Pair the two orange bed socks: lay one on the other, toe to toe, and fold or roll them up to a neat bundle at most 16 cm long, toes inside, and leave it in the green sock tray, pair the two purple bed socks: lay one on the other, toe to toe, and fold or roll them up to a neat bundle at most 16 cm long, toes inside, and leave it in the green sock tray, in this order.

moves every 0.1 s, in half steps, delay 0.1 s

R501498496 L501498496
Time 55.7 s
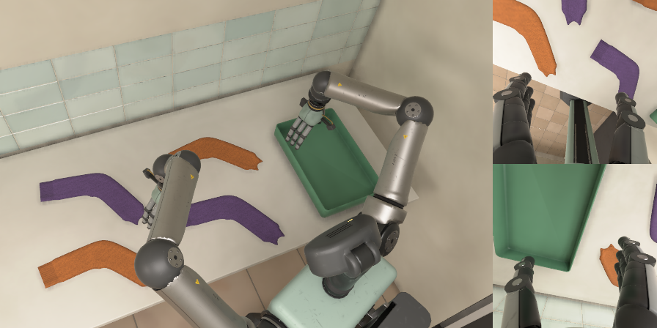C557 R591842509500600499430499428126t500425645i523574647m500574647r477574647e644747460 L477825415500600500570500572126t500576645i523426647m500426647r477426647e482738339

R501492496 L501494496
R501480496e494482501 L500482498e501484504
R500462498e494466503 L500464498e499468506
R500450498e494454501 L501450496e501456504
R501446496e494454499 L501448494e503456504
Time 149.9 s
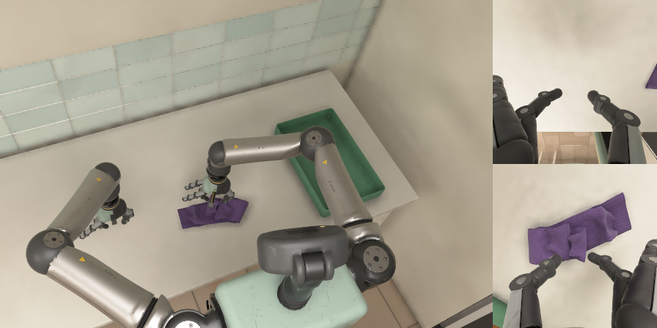C557 R511870449501600500400501505040t500470645i523603629m500528647r477603629e576764440 L432862418499600500594501535040t500530645i523398629m500472646r477397629e421759351

R442500482500464500500
R444508483500466500500
R448516485502470500500
R465526489502478502500e457516474
R483530494500488502500
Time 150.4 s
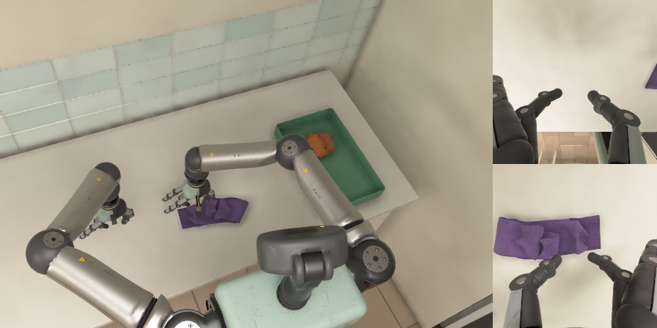C557 R494871445502600501404502474040t500470645i523603629m500528647r477603629e560766432 L432862418499600500594501535040t500530645i523398629m500472646r477397629e421759351

R496518497500496500500
R502506498
hold
hold
R505510495
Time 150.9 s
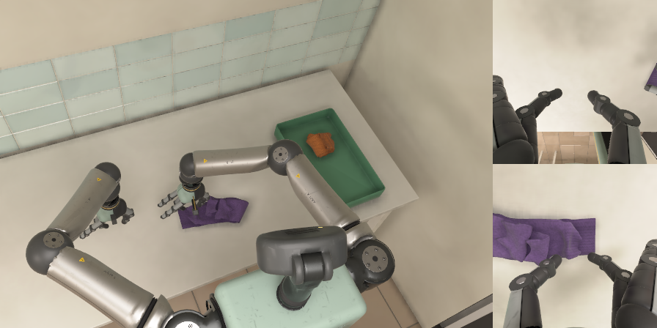C557 R492876444502600501405502468040t500470645i523603629m500528647r477603629e556768430 L432862418499600500594501535040t500530645i523398629m500472646r477397629e421760351

R507524491500502502500
R510538487500504502500
R512544485500504500500
R509540489
R505528493500502502500
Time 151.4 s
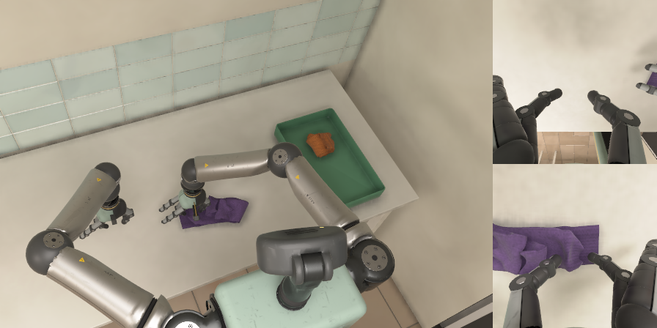C557 R493883442502600500405502470040t500470645i523603629m500528647r477603629e557773431 L432862418499600500594501535040t500530645i523398629m500472646r477397629e421760351

R504514497
R504504499
hold
hold
R504502499500500498500
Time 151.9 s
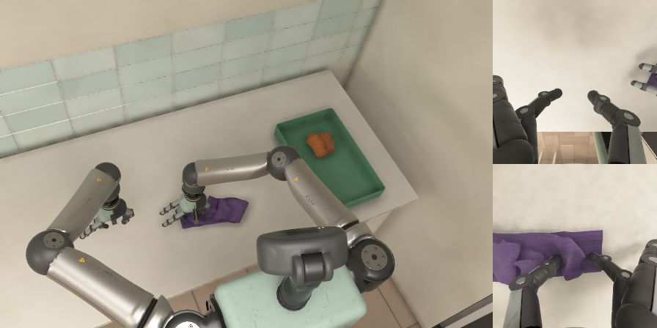C557 R493887441501600500404501471040t500470645i523603629m500528647r477603629e557776431 L432862418499600500594501535040t500530645i523398629m500472646r477397629e421760351

Rt500500501
R504504499
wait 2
Rt500503500m500497500
Rt500505500m500495500
Rt500505500
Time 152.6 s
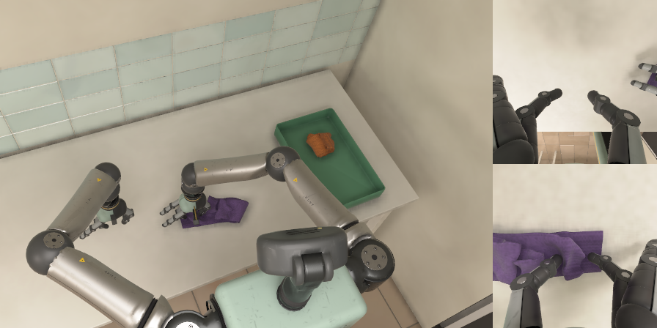C557 R493887441502600501404502471039t500471645i523603629m500528646r477603629e556776430 L432862418499600500594501535040t500530645i523398629m500472646r477397629e421760351

Rt500505500m500495500
Rt500505500m500496500
Rt500505500m500496500
Rt500505500m500496500
Rt500505500m500496500
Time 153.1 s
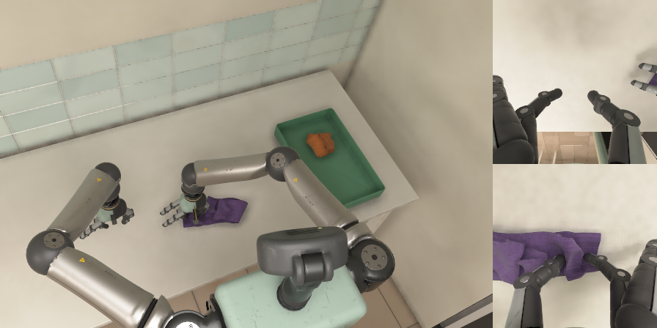C557 R494887441502600501404502471027t500476645i523603629m500521646r477603629e556776430 L432862418499600500594501535040t500530645i523398629m500472646r477397629e421760351

Rt500505500m500496500
Rt500505500m500496500
Rm500496500
Rt500504500m500496500
Rt500504500m500496500
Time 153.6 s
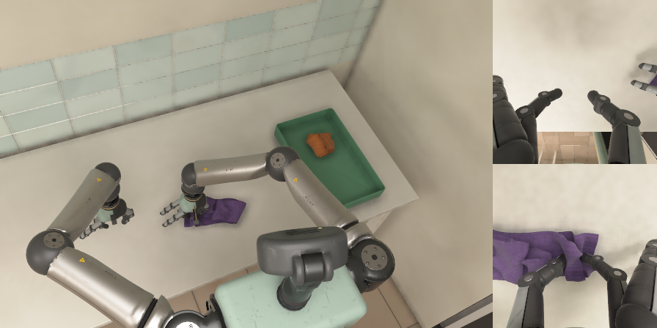C557 R494887441502600501404502471016t500482645i523603629m500515646r477603629e556776430 L432862418499600500594501535040t500530645i523398629m500472646r477397629e421760351

Rt500504500m500496500
Rt500504500m500496500
Rt500504500m500495500
Rt500499500m500495500
Rm500494500
R502504498m500494499
Rm500494499
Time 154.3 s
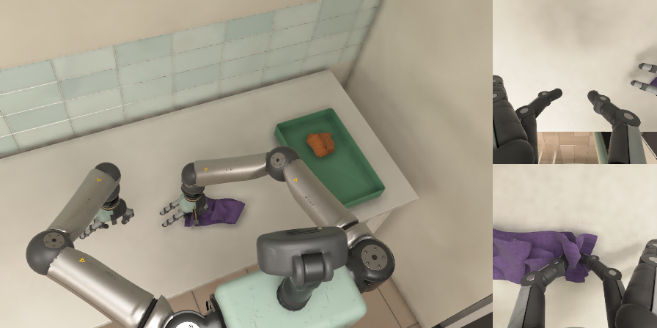C557 R493887441502600501404502471008t500485645i523603629m500510647r477603629e556776430 L432862418499600500594501535040t500530645i523398629m500472646r477397629e421760351

Rt500510496i500499501m500484492r500497502
Rt500521491i500496504m500470482r500494505
Rt500528485i500493506m500461471r500494505
Ri500493506m500462472r500494505
R506494499i500493505r500494505
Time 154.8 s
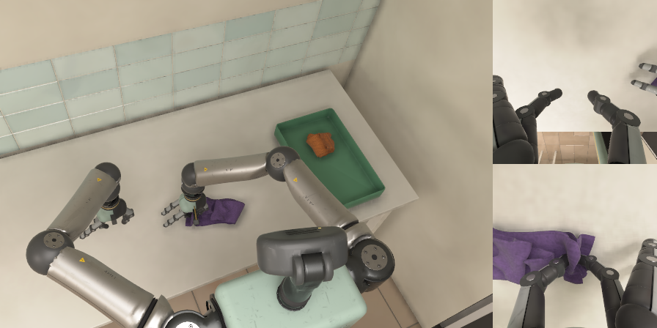C557 R493887441502600501404502471003t500485644i523598633m500506646r477597633e556776430 L432862418499600500594501535040t500530645i523398629m500472646r477397629e421760351

R510480499i500493505r500493505
R520462503i500494504r500493504
R531442506500504502500i500493504r500493504
R545436512500510502500r500493504e545452524
R560440516498516500500i500495503r500493504
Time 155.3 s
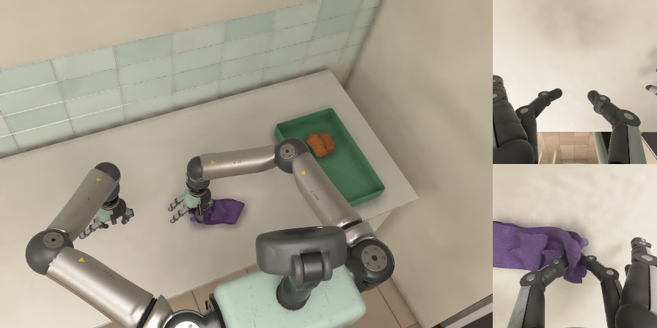C557 R500876443501600501403501474002t500486644i523586641m500506646r477586641e564767435 L432862418499600500594501535040t500530645i523398629m500472646r477397629e421760351

R570448519498520500500i500495503r500493504
R576452520500522500500i500495502r500494503
R578460518500526500500i500497501
R579474514498530498500i500498501e570486519
R571496509498532498500i500497501e555496513
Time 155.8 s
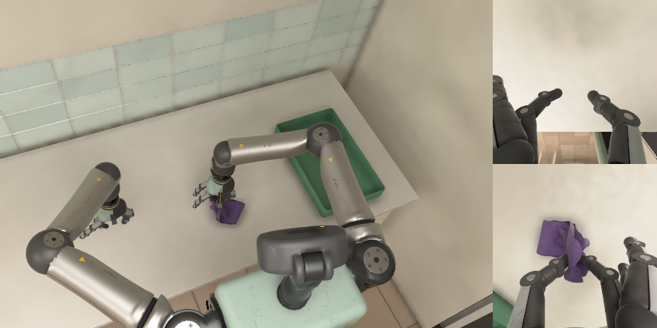C557 R517866448501600500400501494002t500486644i523580644m500506646r477579645e581760441 L432862418499600500594501535040t500530645i523398629m500472646r477397629e421759351

R560520502500532500500
R551538497500530500500
R545550494498526498500
R541552493500518498500
R531542494500508500500
